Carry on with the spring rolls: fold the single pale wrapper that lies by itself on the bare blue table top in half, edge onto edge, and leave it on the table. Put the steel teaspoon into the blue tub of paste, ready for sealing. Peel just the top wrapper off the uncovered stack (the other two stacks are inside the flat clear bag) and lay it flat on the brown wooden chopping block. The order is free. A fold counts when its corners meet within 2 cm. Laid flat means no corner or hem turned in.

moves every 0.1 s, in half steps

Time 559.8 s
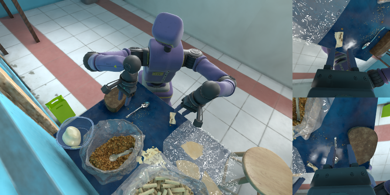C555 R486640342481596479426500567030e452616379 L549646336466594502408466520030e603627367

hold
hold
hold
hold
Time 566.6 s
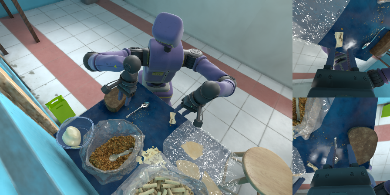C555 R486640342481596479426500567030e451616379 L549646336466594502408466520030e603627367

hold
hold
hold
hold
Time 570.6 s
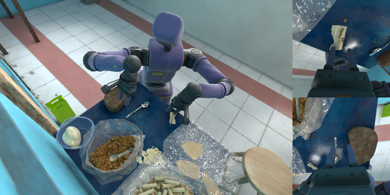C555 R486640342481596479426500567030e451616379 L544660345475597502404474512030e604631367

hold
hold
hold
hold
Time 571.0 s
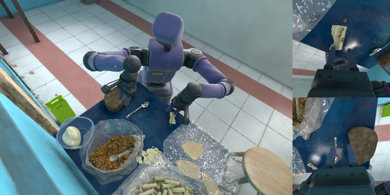C555 R486640342481596479426500567030e451616379 L544660345475597502404474512030e604631367

hold
hold
hold
hold
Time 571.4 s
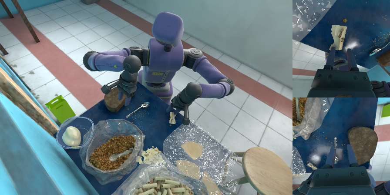C555 R486640342481596479426500567030e451616379 L544660345475597502404474512030e604631367

hold
hold
hold
hold
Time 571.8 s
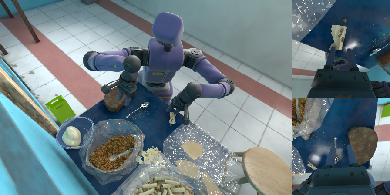C555 R486640342481596479426500567030e451616379 L544660345475597502404474512030e604631367

hold
hold
hold
hold
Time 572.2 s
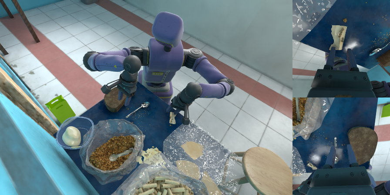C555 R486640342481596479426500567030e451616379 L544660345475597502404474512030e604631367

hold
hold
hold
hold
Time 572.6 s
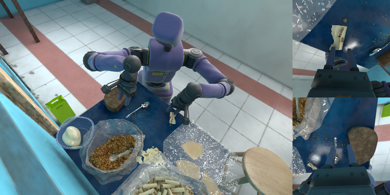C555 R486640342481596479426500567030e451616379 L544660345475597502404474512030e604631367

hold
hold
hold
hold
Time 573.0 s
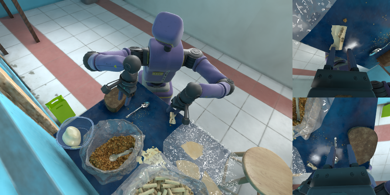C555 R486640342481596479426500567030e451616379 L544660345475597502404474512030e604631367

hold
hold
hold
hold
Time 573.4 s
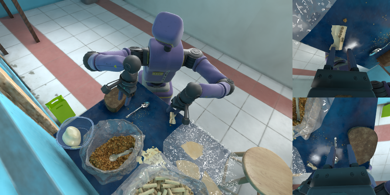C555 R486640342481596479426500567030e451616379 L544660345475597502404474512030e604631367

hold
hold
hold
hold
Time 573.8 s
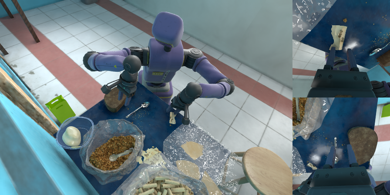C555 R486640342481596479426500567030e451616379 L544660345475597502404474512030e604631367

hold
hold
L496502502
L494502501
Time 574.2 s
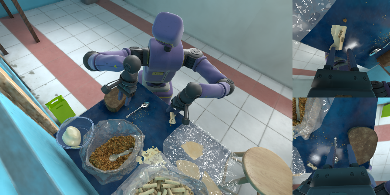C555 R486640342481596479426500567030e451616379 L543660344475597502404475512030e604631366

L493502500
L492502501
L492502501
L494502501
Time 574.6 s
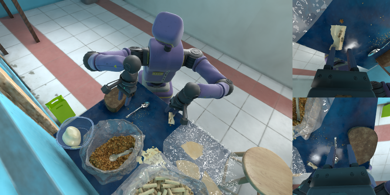C555 R486640342481596479426500567030e451616379 L542660344475597502404475511030e602631366

L496502502
L499500502
L499492502
L500480500
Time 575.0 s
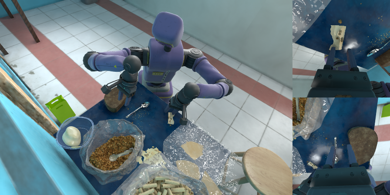C555 R486640342481596480426500567030e451616379 L541660344475597503404475511030e602631365

L507472498500500497500
L514470491496498495500
L523466480492496491500
L532464471490496487500
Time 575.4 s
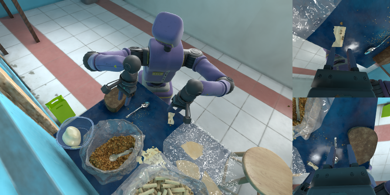C555 R486640342481596479426500567030e451616379 L544653341479598499403479511030e601627366

L529470474492496487500
L520478483493498490500
L512488491
L506496499498498499500
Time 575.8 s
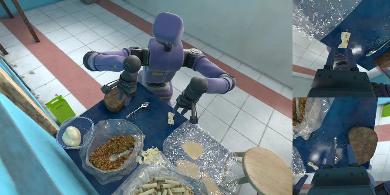C555 R486640342481596479426500567030e451616379 L548648336486599494401486510030e600623366

hold
hold
hold
hold
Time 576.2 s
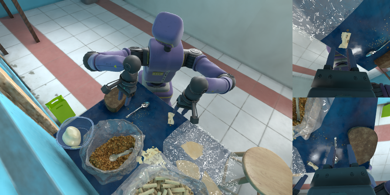C555 R486640342481596479426500567030e451616379 L549648336486599494401487509030e600623366

hold
hold
hold
hold
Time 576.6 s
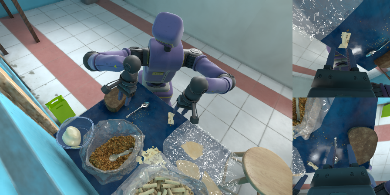C555 R486640342481596479426500567030e451616379 L549648336486599494401486509030e600623366

hold
hold
hold
hold
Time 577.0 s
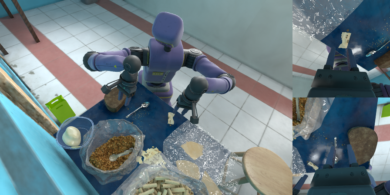C555 R486640342481596479426500567030e451616379 L549648336486599494401486509030e600623366

hold
hold
hold
hold
